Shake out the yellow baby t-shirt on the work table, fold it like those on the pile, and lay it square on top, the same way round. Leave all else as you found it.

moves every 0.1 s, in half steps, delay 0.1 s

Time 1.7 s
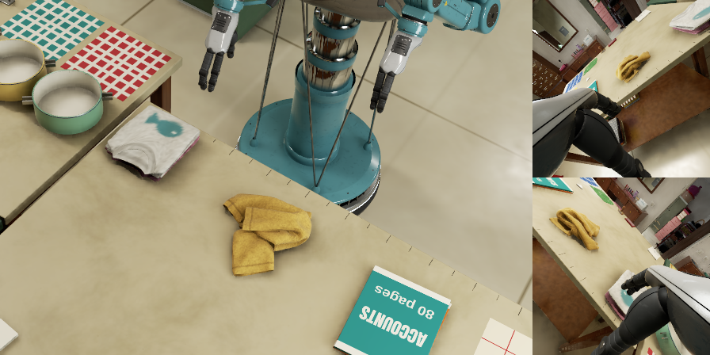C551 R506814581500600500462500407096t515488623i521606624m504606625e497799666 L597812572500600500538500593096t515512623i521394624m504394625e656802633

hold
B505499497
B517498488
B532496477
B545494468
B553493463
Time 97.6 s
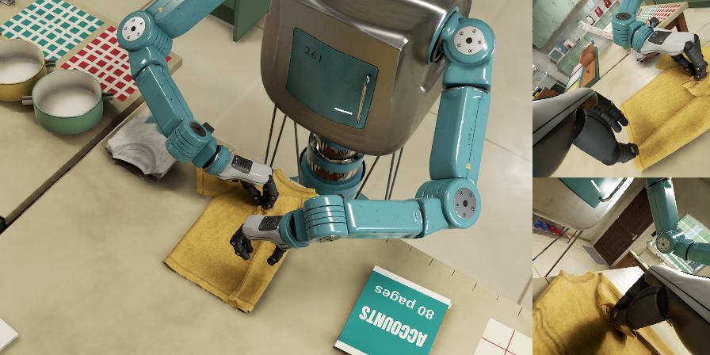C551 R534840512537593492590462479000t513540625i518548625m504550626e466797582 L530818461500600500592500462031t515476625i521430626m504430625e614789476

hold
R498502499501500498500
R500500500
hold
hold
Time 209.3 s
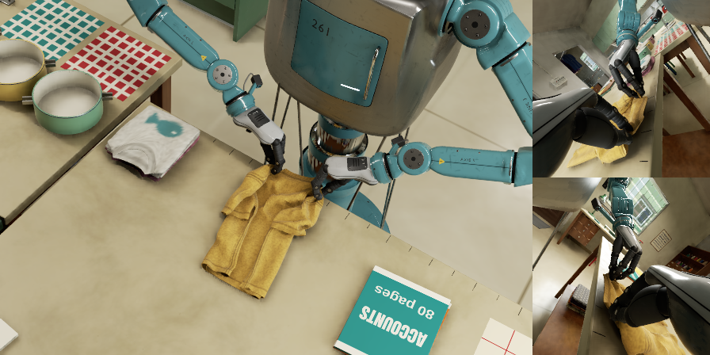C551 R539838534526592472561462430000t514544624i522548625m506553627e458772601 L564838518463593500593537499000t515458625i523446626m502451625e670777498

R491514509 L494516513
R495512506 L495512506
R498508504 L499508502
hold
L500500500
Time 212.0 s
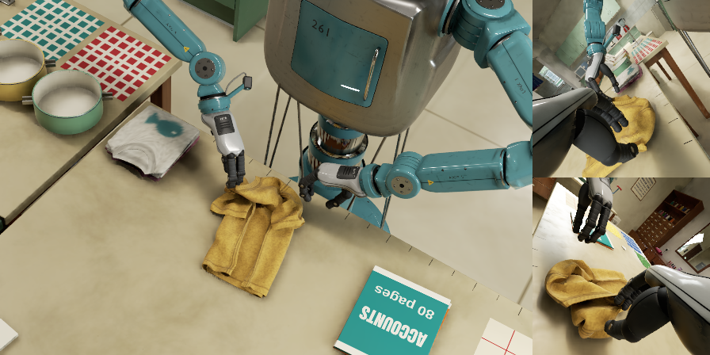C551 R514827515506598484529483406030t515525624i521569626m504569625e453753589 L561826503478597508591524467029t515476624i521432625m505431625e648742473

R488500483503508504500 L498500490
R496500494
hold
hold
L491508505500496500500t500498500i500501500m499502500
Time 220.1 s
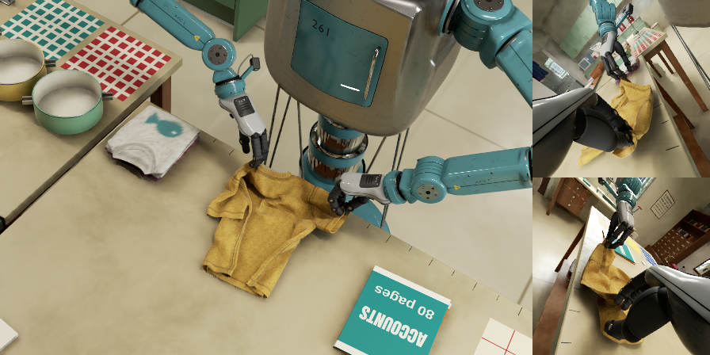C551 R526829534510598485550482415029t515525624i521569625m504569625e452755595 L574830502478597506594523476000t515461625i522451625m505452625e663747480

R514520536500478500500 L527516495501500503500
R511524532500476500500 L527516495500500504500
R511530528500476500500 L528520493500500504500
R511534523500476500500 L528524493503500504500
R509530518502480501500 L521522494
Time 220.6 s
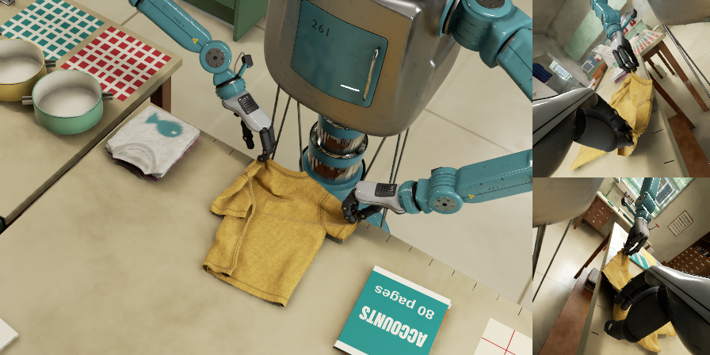C551 R530835542512598486567482428029t515525624i521569625m504569625e452755596 L581835500474596506593526476000t515461625i522451625m505452625e665745481

R506522512502486501500 L513516495
R504512506 L508510497500500500500
R501504503500498500500
hold
hold
hold
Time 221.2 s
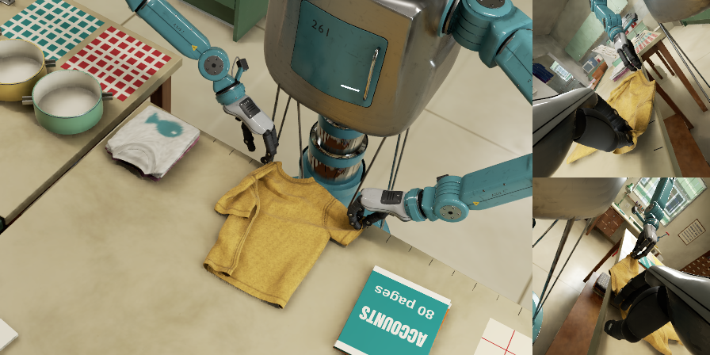C551 R531839545513598488573482434029t515525624i521569625m504569625e453756594 L583838499474596507593527476000t515461625i522451625m505452625e664744480

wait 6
R494498504
R488494507
R480488508
R479484507
R479482503500502500500
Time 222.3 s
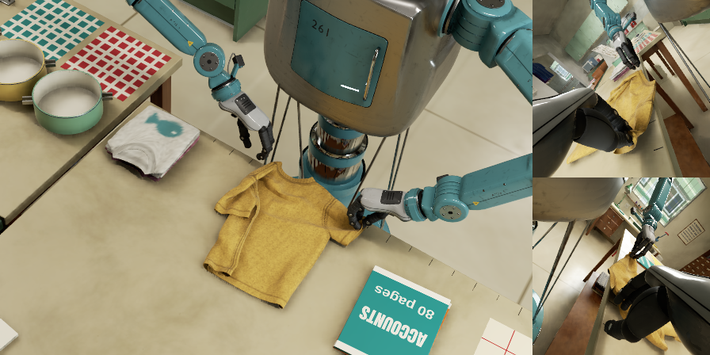C551 R528837546513598488573482434029t515525624i521569625m504569625e452754596 L583838499474596507593527476000t515461625i522451625m505452625e664744480

R481480502
R484478497500504500500
R484476492
R486480491500504500500
R491486491
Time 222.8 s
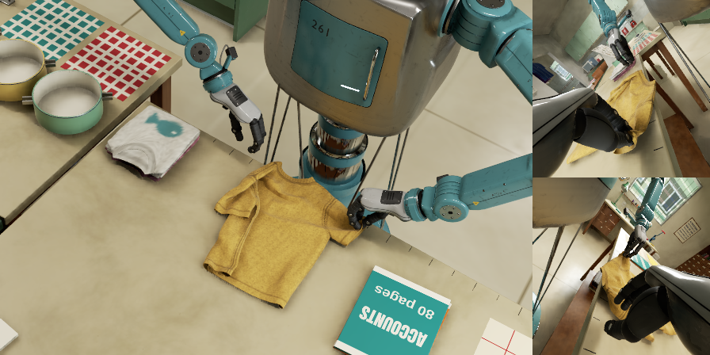C551 R523832545513598487571482432029t515525624i521569625m504569625e450748599 L583838499474596507593527476000t515461625i522451625m505452625e664744480

hold
R499498497
hold
hold
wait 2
R494498484500504500500t500501500i500499500m500499500
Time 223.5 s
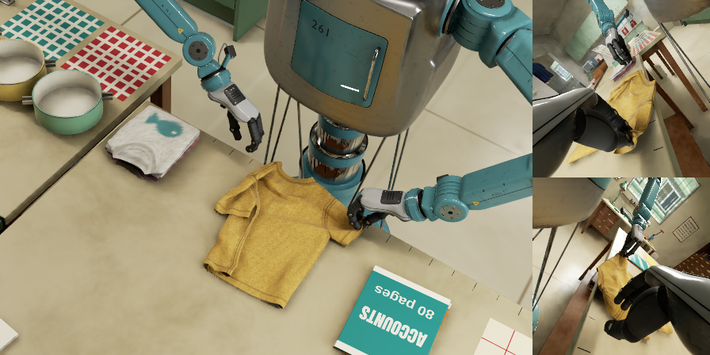C551 R522830544513598487570482431029t515525624i521569625m504569625e450746599 L583838499474596507593527476000t515461625i522451625m505452625e664744480

R487498467500508500500
R482496449500510500500
R478496440500512500500
R478496436500514500500
R480500437500514500500
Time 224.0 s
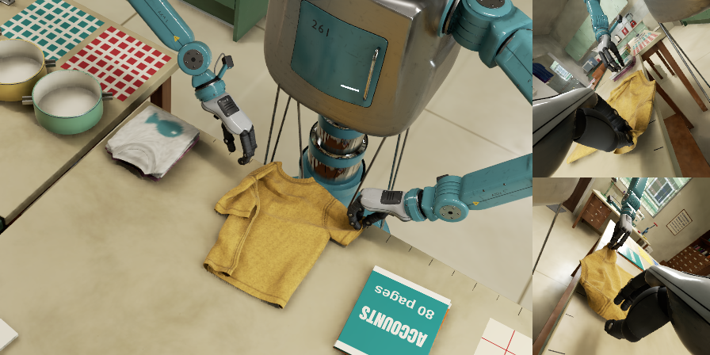C551 R519830535512598487565482426028t515526624i521568625m504568625e451745594 L583838499474596507593527476000t515461625i522451625m505452625e664744480

R480506437500512500500
R478514436500510500500
R481522438500510500500
R485530444500508500500
R492540461499506502500
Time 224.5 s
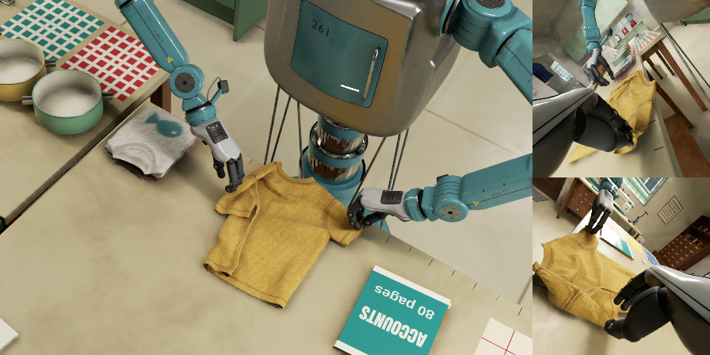C551 R513833516511598486557483419028t515526624i521568625m504568625e453746585 L583838499474596507593527476000t515461625i522451625m505452625e664744480

R498546477499504502500
R501544489
R500538496498502499500
R501522498
R499508502
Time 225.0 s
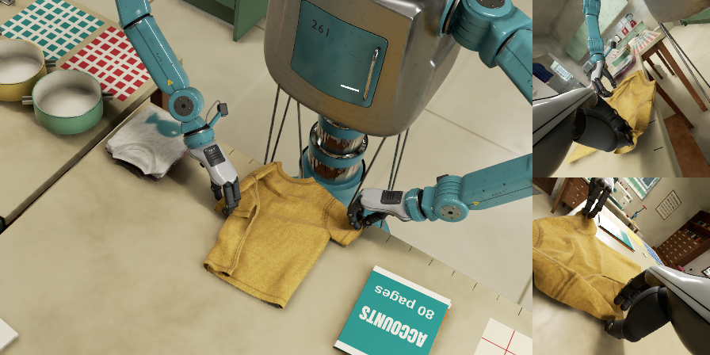C551 R513843512510598486555482418028t515526624i521568625m504568625e457756581 L583838499474596507593527476000t515461625i522451625m505452625e664744480

hold
Rt500499500
L500500500
Rt500498500
R500504500
hold
Rt500498501
Rt500498501
hold
Rt500497501
hold
hold
Rt499497501
L500500500
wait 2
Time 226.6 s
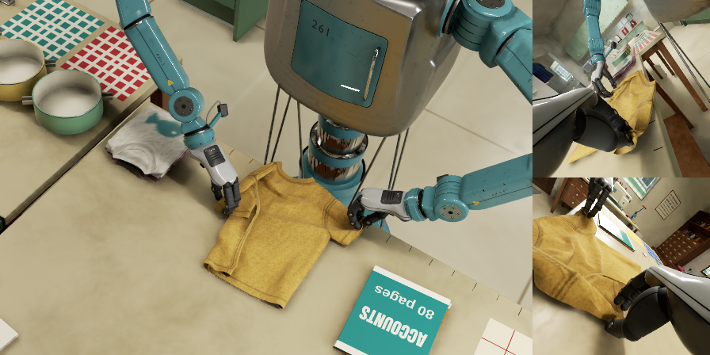C551 R513843511510598485554482418027t515526624i521568625m504568625e457756581 L584838499474596507593527476000t515461625i522451625m505452625e664744480

Rt499496500
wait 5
Rt500497500i500499500m500499500
R499508502t500504500i500495500m500495500
Rm500495500
R499508502i500495500m500495500
Rt500504500i500495500m500495500
R501508498t500504500i500495500m500495500
Rt500505500i500494500m500494500
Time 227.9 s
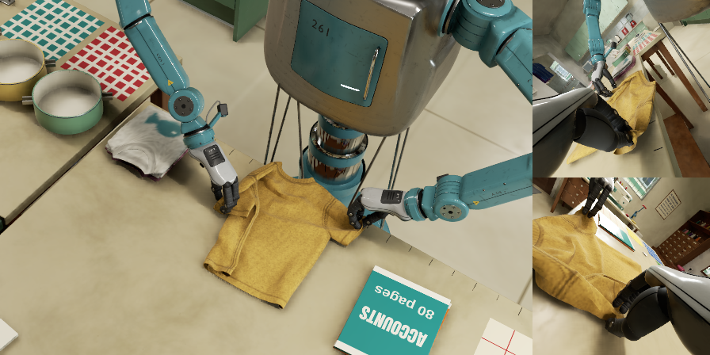C551 R513843512510598486554482418018t515529624i521561626m504562626e457756581 L583838500474596507593527476000t515461625i522451625m505452625e664744480

R501508498t500505500i500494500m500494500
Rt500505500i500494500m500494500
Rt500505500i500494500m500494500
Rt500505500i500494499m500494500
Rt500505500i500494498m500494499
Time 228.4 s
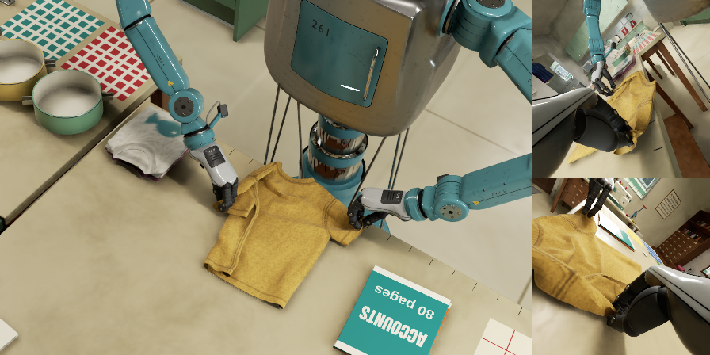C551 R513844511510598486554482418005t515534624i521554626m504553626e457756581 L583838500474596507593527476000t515461625i522451625m505452625e664744480

Rt500506500
Rt500507500
Rt500505498i500498499
Rt500510497i499494498m500496499
Rt501513495i499491497m501495498
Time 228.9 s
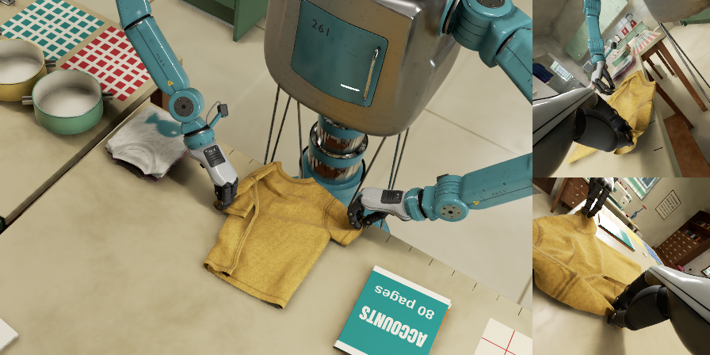C551 R513843512510598485554482418000t515537626i521551626m504548626e457756581 L583838500474596507593527476000t515461625i522451625m505452625e664744480

hold
R499500502t502522492i498486494m501493496
R497490507500504500500t503532486i497480490m501490494
R493478514500506500500t504535483i498478489m501489493e489482517
R490466520500508500500
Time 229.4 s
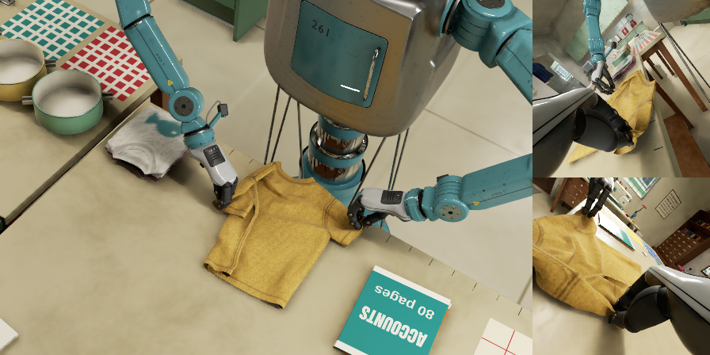C551 R512843512510598486553483417000t514537625i519550625m504546625e457756582 L583838499474596507593527476000t515461625i522451625m505452625e664744480

R488466525500510500500
R488472530500512500500
R486478533500514500500
R486482538500516500500
R484486541500516500500
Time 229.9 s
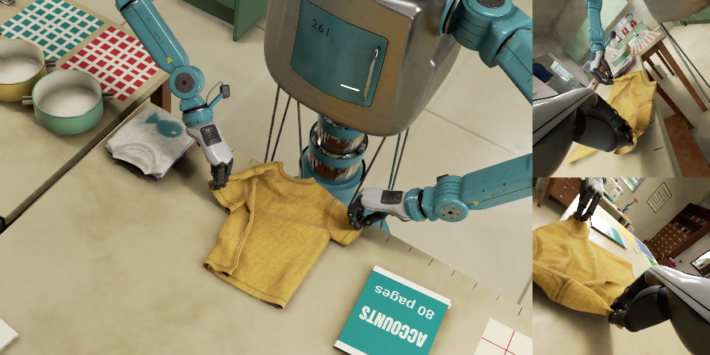C551 R509835519508598484545482412000t515538625i522549625m503546625e453752591 L583838499474596507593527476000t515461625i522451625m505452625e664744480

R484488543500516500500
R483494540500516500500
R485502540500518500500
R490510539500520500500
R491516542500522500500
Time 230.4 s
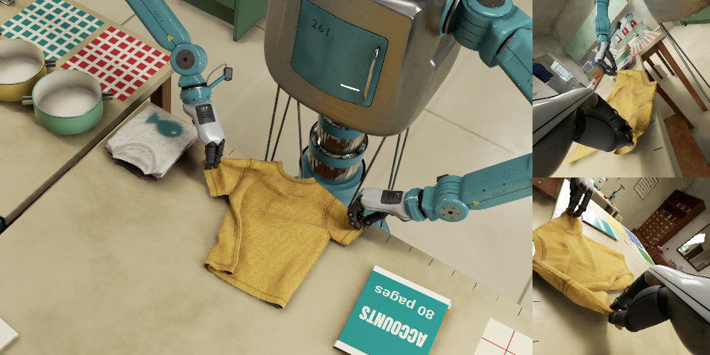C551 R505833530506598483531482407000t515539625i522549625m503546625e451754606 L583838499474596507593527476000t515461625i522451625m505452625e664744480

R493518537500520500500
R496516527500514500500
R497510516500508500500
hold
hold
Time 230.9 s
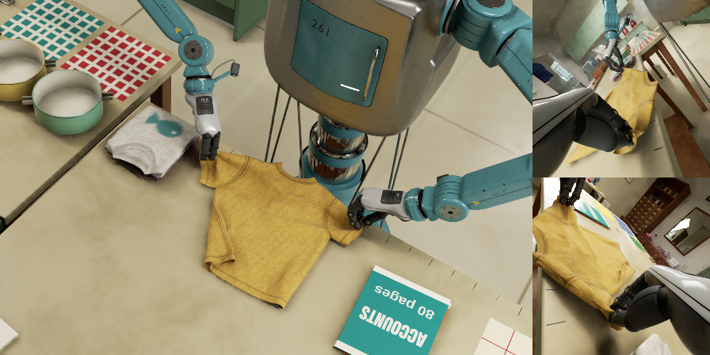C551 R503837538503598483517482403000t515539625i522549625m503546625e452759616 L583838499474596507593527476000t515461625i522451625m505452625e664744480

hold
hold
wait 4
R503494499502492501500e494486488
R504484497504484500500
R508476493504476500500
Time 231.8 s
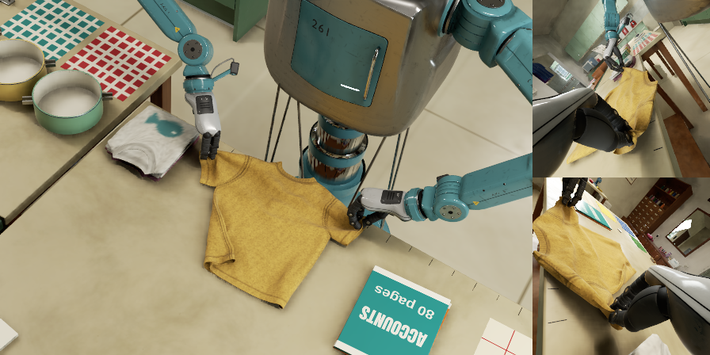C551 R503836538504599483520483404000t515539625i522549625m503546625e452758615 L583838499474596507593527476000t515461625i522451625m505452625e664744480

R513470491506470501500
R519470489505468503500
R524472487505468503500
R527476486505468503500
R527480486505468503500
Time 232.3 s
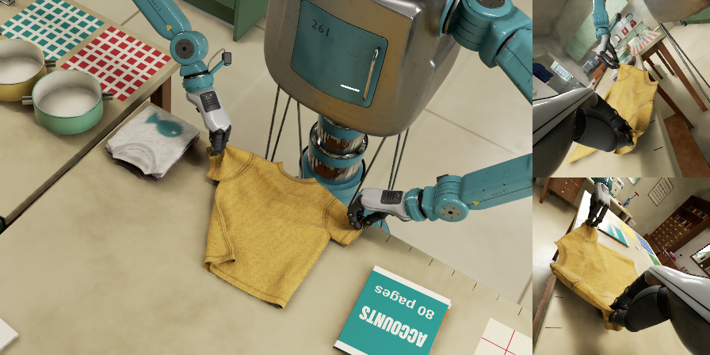C551 R508828535506599489546488412000t515539625i522549625m503546625e449747606 L583838499474596507593527476000t515461625i522451625m505452625e664744480

R531482486505468503500
R536484484505468503500
R539486483505468504500
R539490483505466504500
R539494483505468504500
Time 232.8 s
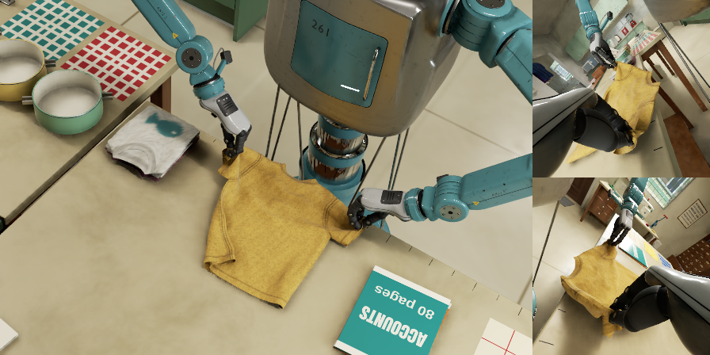C551 R517824532505600495570493429000t515539625i522549625m503546625e452734587 L583838499474596507593527476000t515461625i522451625m505452625e664744480

R540496482505468504500
R544498479505468504500
R545502475504468506500
R546506478502468505500
R546508482502468505500e567480435 Le500498500
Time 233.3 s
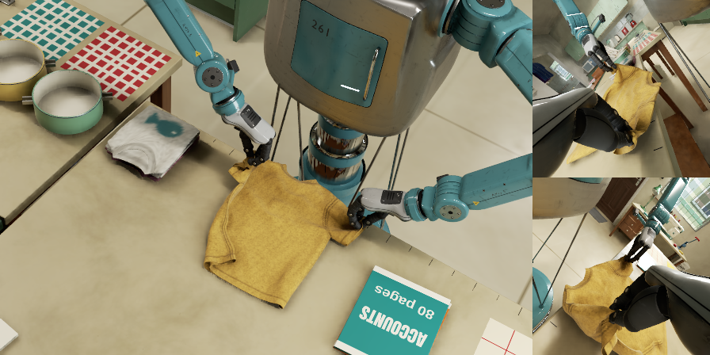C551 R528824526501600499588499452000t514539624i522549625m503546625e467721564 L583838499474596507593527476000t515461625i522451625m505452625e664744480

R543512485504468506500e563492444 Le502500501
R540516486504466506500e560500449
R537520487502468505500
R536522484500468504500
R533524487500468504500
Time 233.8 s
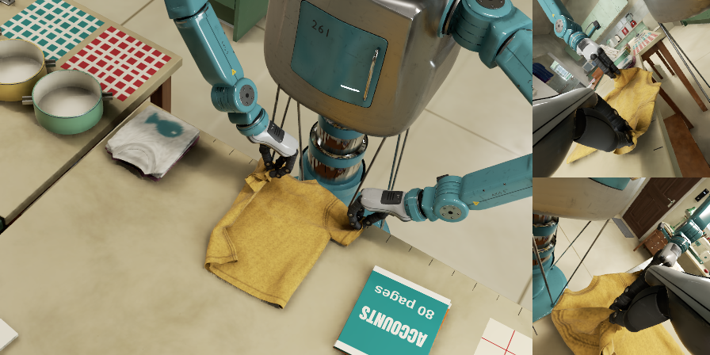C551 R539828523495600501598505480000t514539624i522549625m503547625e484719549 L583838499474596507593527476000t515461625i522451625m505452625e664745480

R530526488499468506500e545520471
R528528489499468506500e542528474
R525530490499468506500e538532476
R521532493499468506500e535536479
R517530493499470506500e530534484
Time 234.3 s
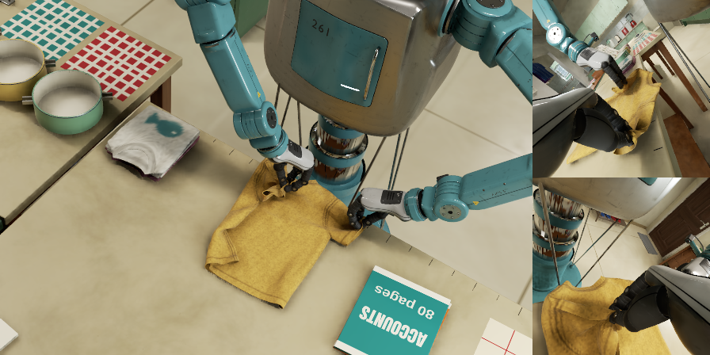C551 R546836520490599499599510510000t514540624i522549625m503547625e496726541 L583838499474596507593527476000t515461625i522451625m505452625e664744480

R512524494497474505500e523526489
R506518496498482504500e514520494
R503508499499490502500
R501502498
hold
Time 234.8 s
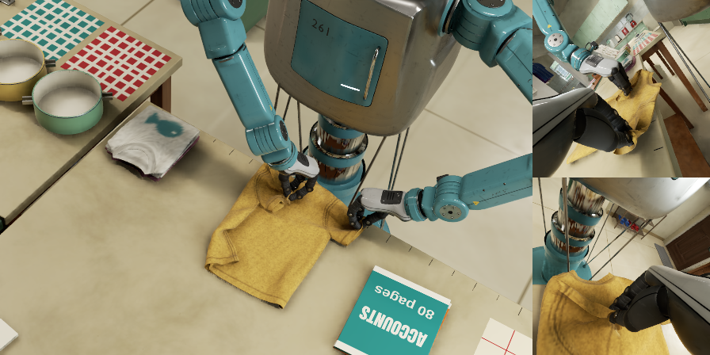C551 R548840518487599496595514526000t514540624i522549625m503547625e501732538 L583838499474596507593527476000t515461625i522451625m505452625e664744480

hold
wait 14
R504502500
R510504498
R515508496e504516497
R516508494
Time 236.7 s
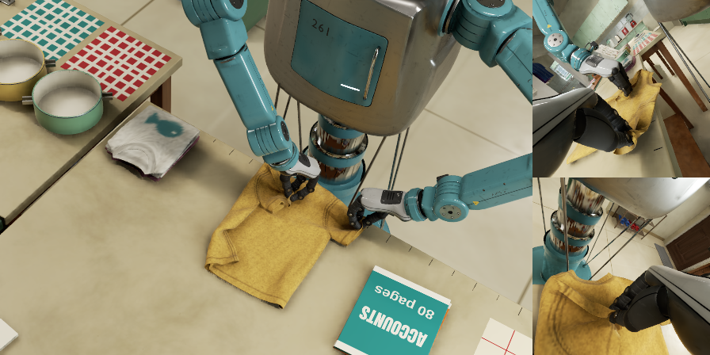C551 R549841518487599496595514527000t514540624i522549625m503547625e502732538 L583838499474596507593527476000t515460625i522451625m505452625e664744480

R512506497
R508504497
hold
Re495506502
hold
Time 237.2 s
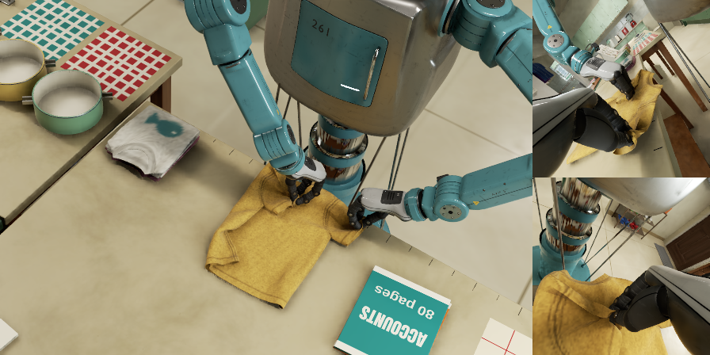C551 R552842517487599496595514527000t514540624i522549625m503547625e503735537 L584838499474596507593527476000t515460625i522451625m505452625e664744480

hold
R502500501
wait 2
R503500499
R507500499t504526488i497484492m502493496
R512498499t502508496i499499498m501506499e500504500
